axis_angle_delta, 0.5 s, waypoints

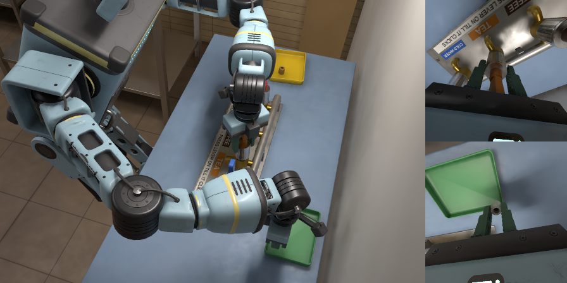R 604 -318 75, 0 0 -100, -6 -100 0, 19. L 466 -90 126, -1 -1 -100, 74 67 -1, 39. Base. Camera 573 -822 1033, -16 61 -77, 97 26 0

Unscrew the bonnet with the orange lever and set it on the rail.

right position: 0.0 0.0 0.0; gripper: 0.9
left position: 0.1 0.0 0.0; rotation: 0.01 0.01 1.00 60.6; gripper: 2.9
